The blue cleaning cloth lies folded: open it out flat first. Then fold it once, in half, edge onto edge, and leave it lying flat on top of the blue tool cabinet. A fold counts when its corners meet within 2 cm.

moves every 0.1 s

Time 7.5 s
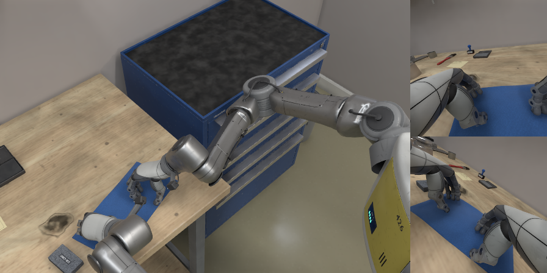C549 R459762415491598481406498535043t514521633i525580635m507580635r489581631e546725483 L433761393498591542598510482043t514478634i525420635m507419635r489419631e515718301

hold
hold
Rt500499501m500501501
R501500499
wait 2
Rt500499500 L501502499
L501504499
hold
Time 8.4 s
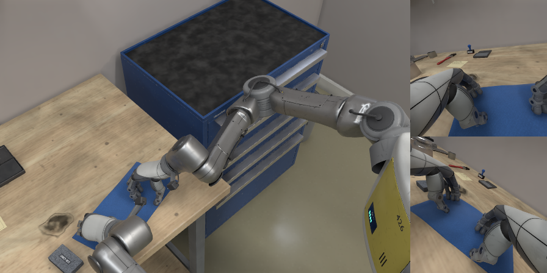C549 R459762415491598482406498535042t514521634i525580635m507580635r489581631e546725483 L433762393498591542598510482042t514478634i525420635m507419635r489419631e515718301

hold
Rt500503500i500497500m500496500r500497500 Lt500501501
Rt501505500i500495500m500495500r500495500
Rm500495500r500495500
Rt501504500i500495500m500495500r500495500
Rt501504500i500495500m500495500r500495500
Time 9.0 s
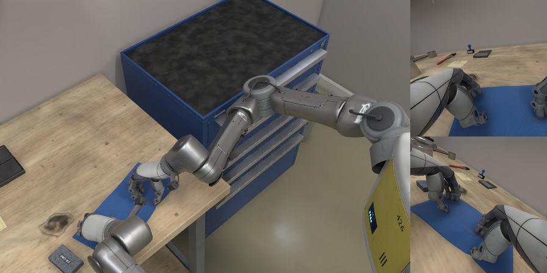C549 R459762415491598482406498535031t515526634i525573635m507574635r489575631e546725483 L433762393498591542598510482042t514478634i525420635m507419635r489419631e515718301

Rt501504500i500495500m500495500r500495500
Rt501504500i500495500m500495500r500495500 Lt500502500
Rt501504500i500495500m500495500r500495500
Rt501504500i500495500m500495500r500495500
Rt501504500i500495500m500495500r500495500
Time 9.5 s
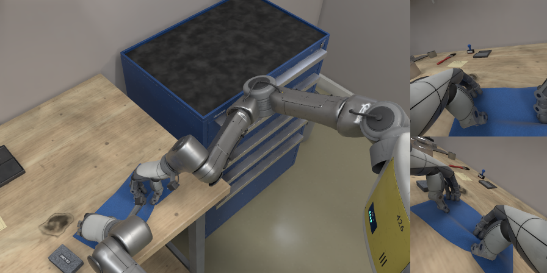C549 R459762415491598482406498535018t516532634i525565635m507567635r489567631e546725483 L433762393498591542598510482043t514478634i525420635m507419635r489419631e515718301

Rt501504500i500495500m500495500r500495500
Rt501504500i500495500m500495500r499495500 Lr499500501
Rt501504500i500495500m499495500r499494500 Lt500502500
Rt501504500i500495500m499495500r500494500
Rt501505500i500494500m500495500r500494500
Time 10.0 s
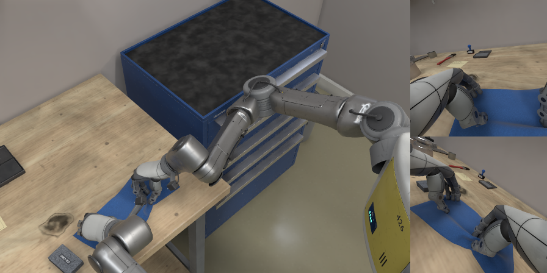C549 R459762415491598482406498535004t517538634i525558636m506560636r489559632e546725483 L433762393498591542598510482044t514479634i525420635m507419635r488420632e515718301

Ri500494500m500495500r500494500
Rt501505500i500494499m500494500r500494500
Rt501506500m500494500 Lr500499500
Rt501504499i499497499m500498499r500497499
Rt501509497i498494498m499497498 Lt500501501
Rt502514496i497491497m499495498
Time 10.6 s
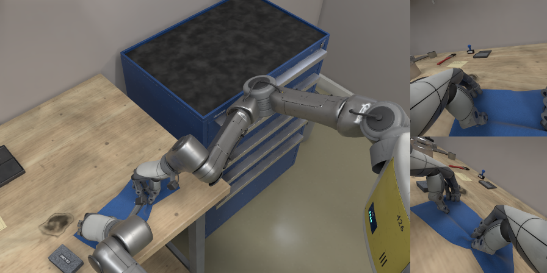C549 R459762415491598482406498535001t516539635i526555636m507557636r489552631e546725483 L433762393498591542598510482043t514479634i525420635m507419635r489419631e515718301

Rt502517495i497490496m499494498
R501502500t502517495 Lt500501500r500499500
Rt502516495
Rt502516495m500494497
Rt502516495
Rt502516495
Rt502516495 L501503499
Rt502516495 L501504499
Rt502516495 L501505499
Rt502516495
Rt502516495
Rt502516495
Rt502516495
R502500500t501513496i498491497 Lt500502500
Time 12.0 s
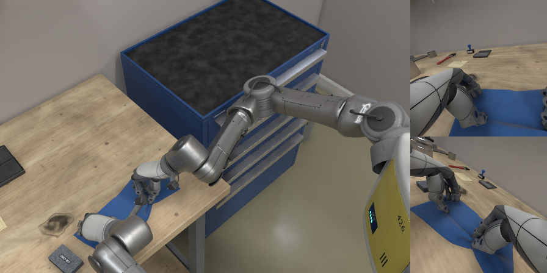C549 R459762415491598482406498535000t517540635i525555636m507557636r489551631e546725483 L433762393498591542598510482043t514479634i525420635m507419635r489419631e515718301

R503498501t501511497i499492497m500495498 Lr499500500
R504495502t501509497i499493497
R504491502t501508498i498494498m500496499
R505489503
R505489503t501507498i498494498
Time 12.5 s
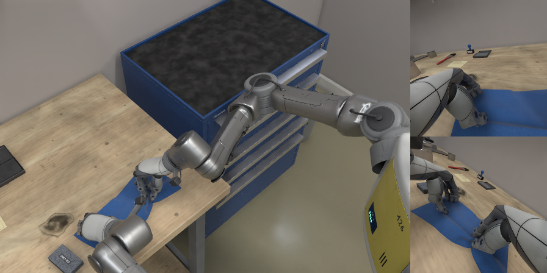C549 R461759416491598481406498535000t517540635i526556636m507556637r489551631e546724485 L433762393498591542598510482044t514480634i525420635m507419635r488419631e515718301

R505490502t501506498
R504492502
R504494502 Lr500499501
Lt500500501
Rt501505499
R501499501
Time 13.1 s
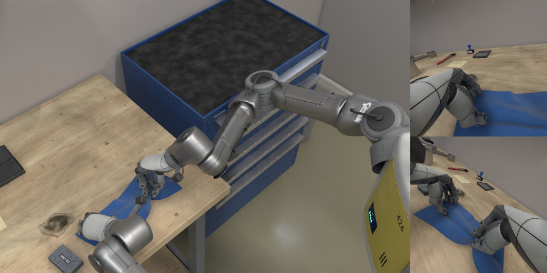C549 R462756417491598481406498535000t517540635i527556636m507556637r489551631e547722486 L433762393498591542598510482044t514479635i525420635m507419635r489420631e515718301

Ri498494498
Lr500498500
R502498502
R504497503 Lt500500499
R507496504
R508495504 Lt500499500r500498501
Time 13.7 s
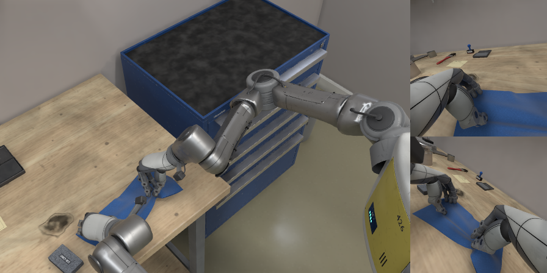C549 R463755418491598481406498535000t517540635i526554636m507556637r489551631e548722487 L433762394498591542598510483044t514480634i525420635m507419635r489419631e515718301

R507495504e503494506 Lt500499500r500498501
R506495503
R504497502 Lt500499500
hold
hold
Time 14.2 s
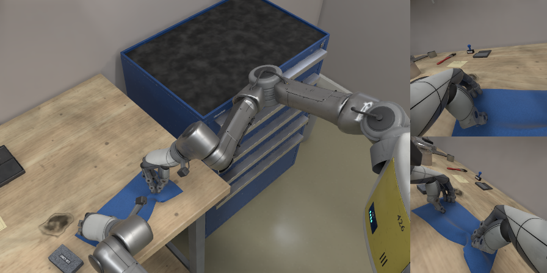C549 R465754419491598481406498535000t517541635i525551635m507553636r489551631e549720489 L433762393498591542598510482043t514479634i525420635m507419635r489419631e515718301

hold
Lr499498501
Rt501503499i499504501m500501500r500504500
R499500498
hold
Rt501504499i501502500
Ri501502500 Lt500500501
Lr498497500
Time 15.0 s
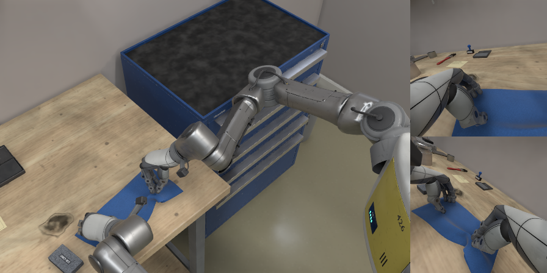C549 R465754419491598481406498535000t517541635i524552635m507554636r489555631e549720489 L433762393498591542598510482043t514479634i525420635m507419635r489419631e515718301

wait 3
Rt501503499i500503500 Lr500499501
hold
Lt500501500r500500501
Ri501503500
hold
Lt500501499
Lr501500500
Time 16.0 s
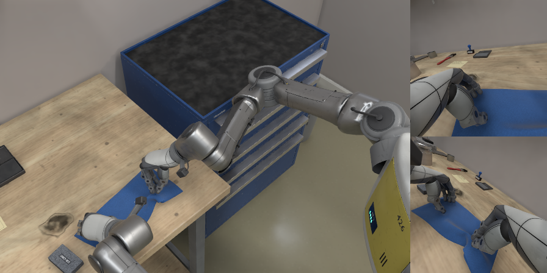C549 R465754419491598481406498535000t517541635i524552635m507554636r489555631e549720489 L433762393498591541598510483043t514479634i525420635m507419635r488419631e515718301

hold
hold
hold
Rt500503499 Lt500501501r499499501
hold
hold
Lr499500500
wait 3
Ri501504500
hold
Rt500502499
Lt500502501
hold
R499499499t500499500i502510502m500504500r500504501
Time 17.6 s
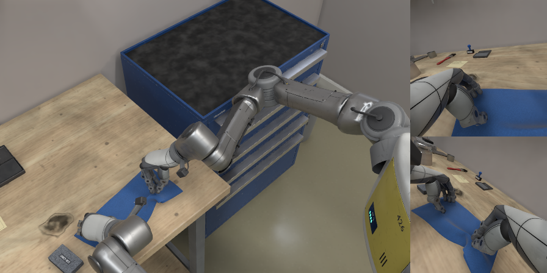C549 R465754419491598481406498535000t517541634i524552635m507554636r489555631e549720489 L433762393498591542598510482042t514478634i525420635m507419635r489419631e515718301

R498499498t498490500i502516502m500514500r500510500
R495500496t497481500i502524501m500521500r500522501
R493501495t497482500i500521500m499516500r500517500 Lt499503500
R491500495i499514499m499513500
R491500495i499506499m500507500r500506499
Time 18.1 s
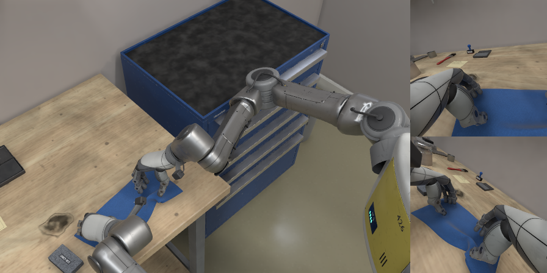C549 R462754418491598481406498535040t514522634i526579637m506577635r488576632e547720487 L433762393498591542598510482042t514478634i525420635m507419635r488419631e515718301

R490500494
R490500493t500501500i499500500
R491500495t500501500i499500500
R493500496 Lt499503500r500500501
R495500497
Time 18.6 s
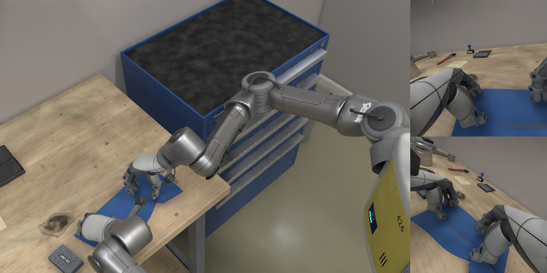C549 R457755415491598482406498535043t514521634i524581636m507581635r488581631e543721483 L433762393498591542598510482043t514478634i525420635m507419635r489419631e515718301

R497500497
R499501499
R500503499
R501506500
R501509499
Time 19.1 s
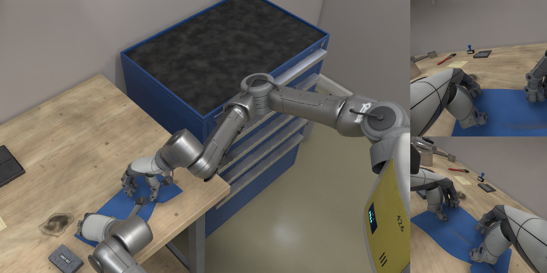C549 R456756415491598482406498535043t514521634i524581636m507581635r488581631e543722482 L433762393498591542598511483043t514479634i525420635m507419635r489419632e515718301

R501510499
R500509499
R500507499
R501506499 Lt499503501
R501505499 Lr499499500
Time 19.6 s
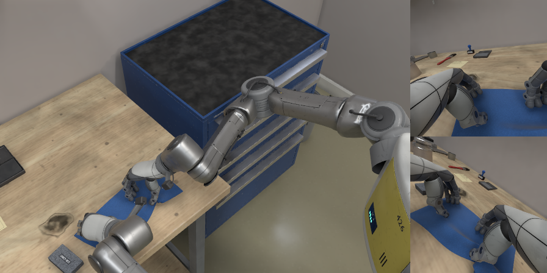C549 R456761415491598482406498535043t514521634i524581636m507581635r488581631e544724482 L433762393498591542598511483043t514479634i525420635m507419635r489419632e515718301

R501504500
hold
R500501500
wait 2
Rt500502499i500498499m500499500 Lt499504500
Rt501505500i500494500m500496500r500496500
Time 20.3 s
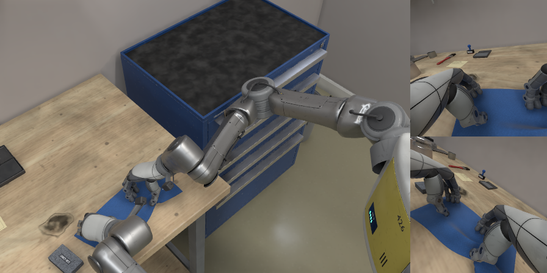C549 R456762415491598481406498535041t514522634i524579635m507580635r488580631e544725482 L433762393498591542598510482043t514478634i525420635m507419635r488419631e515718301

Rt501505500m500495500
R501500499i500495500m500495500r500495500 Lt499504500r501500500
Rt501504500i500494500m500495500r500496500
Rt501504500i500494500m500495500r500496500
Rt501504500i500494500m500495500r500496500 Lr499500500
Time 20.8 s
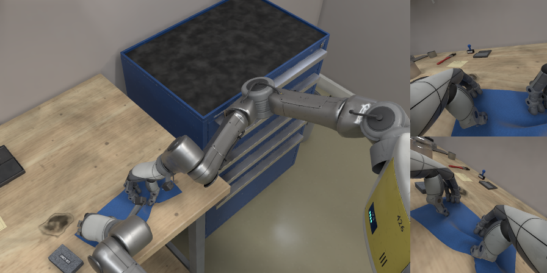C549 R456762415491598481406498535028t515528634i524570636m507573635r489574631e544725482 L433762393498591542598510482043t514479634i525420635m507419635r489419631e515718301

Rt501504500i500494500m500495500r500496500
Rt501505500i500494500m500495500r500496500
Ri500494500m500495500r500496500
Rt501505500i500493500m499495500r500496500 Lt499504501r499500501
Rt501505500i500493499m499495500r500496500
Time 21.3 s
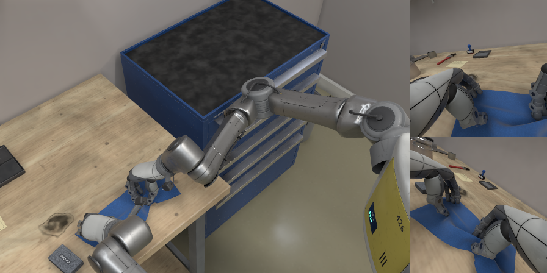C549 R456762415491598481406498535012t516535634i525560636m507566636r489567631e544725482 L433762393498591542598510482043t514479634i525420635m507419635r489419631e515718301

Rt501505500i500493499m500494500r500495500
Rt501505500i500493499m500494500r500495500 Lt499505501
Rt501505500m500494500r500495500
Rt501505500i500495499m500494500r500495500 Lr499499500
Rt501506500m500493499r500495500 Lt499505500
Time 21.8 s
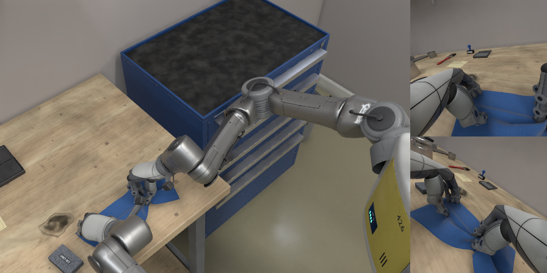C549 R456762414491598481406498535002t516539635i526555636m507560636r489560631e544725482 L433762393498591542598510482043t514478635i525420635m507419635r489420632e515718301

Rt501508499m500493499r500495500
Rt501505499r500495500
Rt501510497i498494498m499496498r500495500
Rt502515495i497492497m499495497
Rt502518494i497491496m499494497
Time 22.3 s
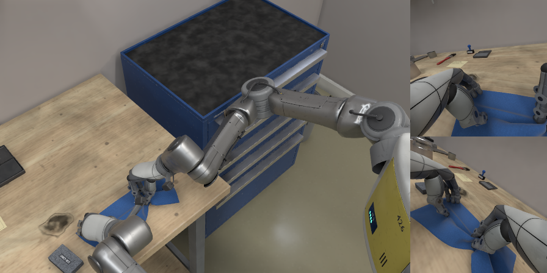C549 R456762414491598481406498535000t517539636i526554636m507557636r489552632e544725482 L433762393498591542598510482043t514479634i525420635m507419635r488419631e515718301

Rt502517494
Rt502517495
Rt502517495 Lr500499500
Rt502516495
Rt502516495 Lr500498501
Rt502515495
R502500501t502512496i498491497m500495497
R503498501t501510497i498492498m500495498
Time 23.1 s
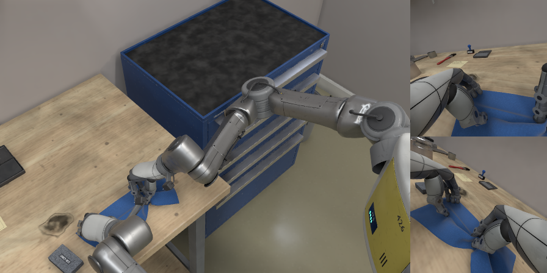C549 R456762415491598482406498535000t517540635i526555636m507557636r489552632e544725482 L433762393498591542598510482043t514479634i525420635m507419635r489419631e515718301

R504494502m500496498
R504491502t501509498i498495498
R504490502t501508498e500492504 Lt499505501
R504491502
R504491502t501508498
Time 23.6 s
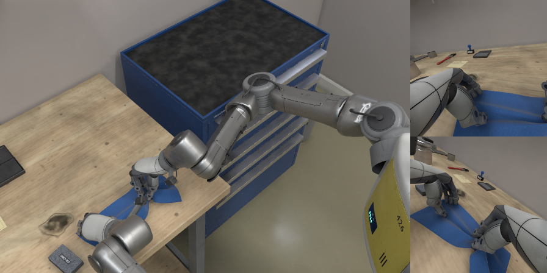C549 R458758416491598481406498535000t516539636i526554636m507556636r489552631e545722484 L433762393498591542598510482043t514479634i525420635m507419635r489419632e515718301

R504493502 Lt499505500
R503495502i499496499m499498499
R502497501 Lr499498500
Rt501507498
hold
Lt500496500i500502500m500501500r500503500
Lt501491499i499504500m500503500r500506500
